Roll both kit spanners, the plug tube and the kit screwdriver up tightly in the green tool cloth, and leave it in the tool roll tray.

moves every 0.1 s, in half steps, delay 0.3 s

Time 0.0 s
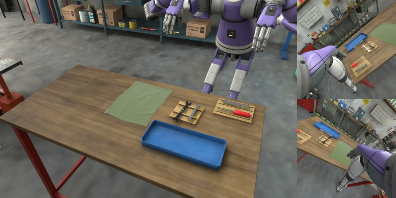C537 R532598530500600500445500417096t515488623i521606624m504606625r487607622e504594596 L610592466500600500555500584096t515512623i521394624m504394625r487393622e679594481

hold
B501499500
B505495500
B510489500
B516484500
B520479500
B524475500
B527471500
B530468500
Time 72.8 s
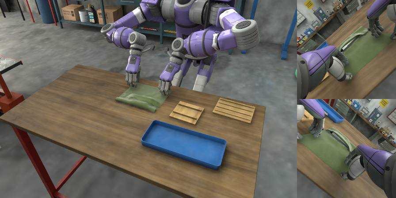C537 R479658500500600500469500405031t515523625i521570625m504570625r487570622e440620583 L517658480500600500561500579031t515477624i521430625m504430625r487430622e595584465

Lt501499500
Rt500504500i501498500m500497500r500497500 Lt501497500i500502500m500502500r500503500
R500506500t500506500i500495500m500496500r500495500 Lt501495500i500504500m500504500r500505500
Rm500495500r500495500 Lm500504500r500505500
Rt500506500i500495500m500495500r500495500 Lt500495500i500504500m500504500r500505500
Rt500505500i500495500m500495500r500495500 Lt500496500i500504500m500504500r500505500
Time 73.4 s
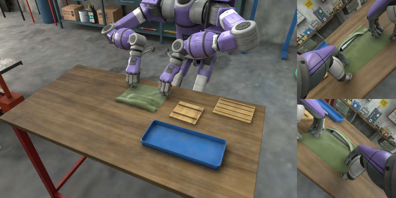C537 R479659500500600500469500405029t515524625i521569625m504568625r487568622e440621583 L517659481500600500561500579030t514476624i521431625m504432625r487431622e595585465

Rt500506500i500495500m500495500r500495500 L500504500t500495500i500504500m500504500r500505500
Rt500506499i500495500m500495500r500495500 Lt500495500i500505500m500505500r500505500
Rt500507499i500494500m500495500r500494500 L501506498t500495500i500505500m500505500r500505500
Ri500494500m500495500r500494500 Lt501495500i500505500m500505500r500505500
R501506503t500504500i500493500m500495500r500494500 Lt501495500i500506500m500505500r500505500
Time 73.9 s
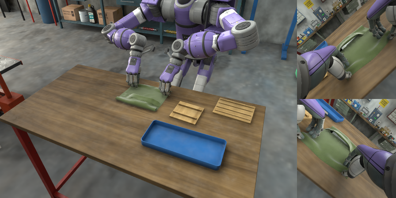C537 R479659500500600500469500405013t515532625i521561626m504560625r487559622e440621583 L517659481500600500561500579017t514470624i521437625m504439625r487440622e595585465

Rt500503500i500493499m500495500r500494500 Lt500494500i500506500m500505500r500505500
Rt500504500i500492499m500495500r500494500 L500506500t500494500i500507500m500505500r500506500
Rt500505500i500492499m500495500r500495500 Lt500494500i500507499m500505500r500506500
Rt500506500i500498499m500495500 Lt500494500i500508499m500505500
Rm500495500 Lt500493500i500507498m500505500
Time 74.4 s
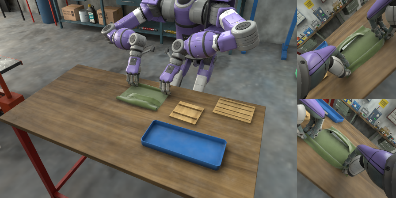C537 R479659500500600500469500405001t515537625i521553626m504552626r487550622e440621583 L517659480500600500561500579003t515463625i521444626m504446625r487449622e595585465

Rt501510497i499493498m500497499 Lt501494498i499504499m500502499
Rt502517494i499488496m500495497 Lt501486495i499509497m500505497
Rt502523491i498485494m501493496 Lt502479492i498513495m501507496
Lt502477491i498514494
Lm501507497
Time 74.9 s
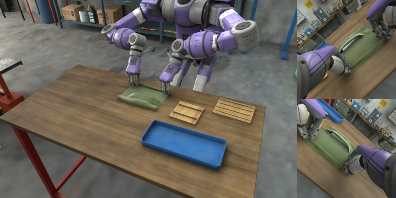C537 R479658500500600500469500405000t515538626i522551626m504550626r487547622e440621583 L517659481500600500561500579000t515461625i521447626m504449626r487453622e595585465

R499508502
Rt503522491 L503506499
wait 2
R496488495 L500488493
R493468488 L495470485501500498500
R493456486 L492458483
R494460487 L493458486
